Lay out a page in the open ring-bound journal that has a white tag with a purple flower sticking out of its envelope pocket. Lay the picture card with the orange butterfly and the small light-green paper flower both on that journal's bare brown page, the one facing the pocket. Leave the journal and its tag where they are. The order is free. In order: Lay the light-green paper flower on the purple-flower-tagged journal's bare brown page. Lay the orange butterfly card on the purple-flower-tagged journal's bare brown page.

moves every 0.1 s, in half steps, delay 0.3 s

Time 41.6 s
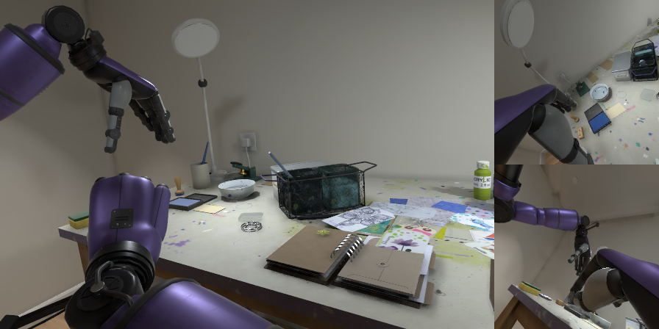C510 R427553410470540587499409542000t526567719i529592720m511578610r482575598l461573589e547558260 L422514471499600500444500417168t526518716i537318718m507317719r478316713l451319680e317512395

hold
hold
hold
hold
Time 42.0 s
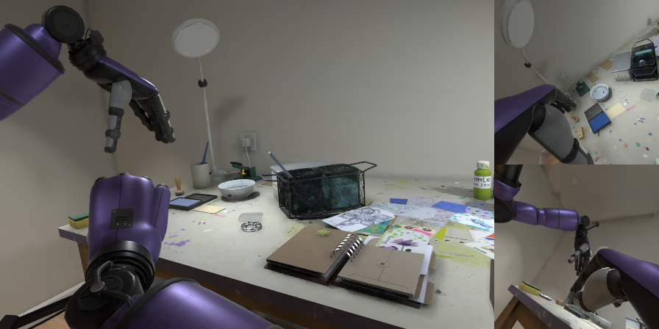C510 R427553410470540587499409542000t526567719i529592720m511578610r482575598l461573589e547558260 L422514471499600500444500417168t526518716i537318718m507317719r478316713l451319680e317512395

hold
hold
hold
hold
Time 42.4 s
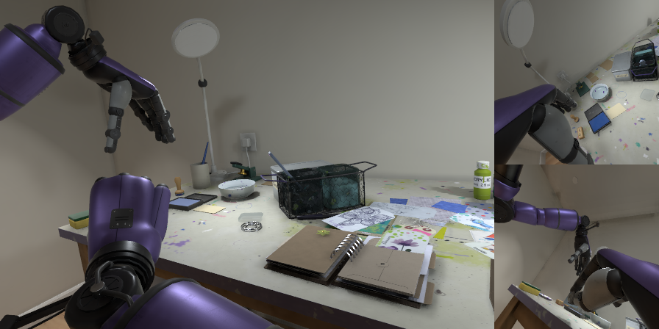C510 R427553410470540587499409542000t526568719i529592720m511578610r482575598l461573589e547558260 L422514471499600500444500417168t526518716i537318718m507317719r478316713l451319680e317512395

hold
hold
hold
hold
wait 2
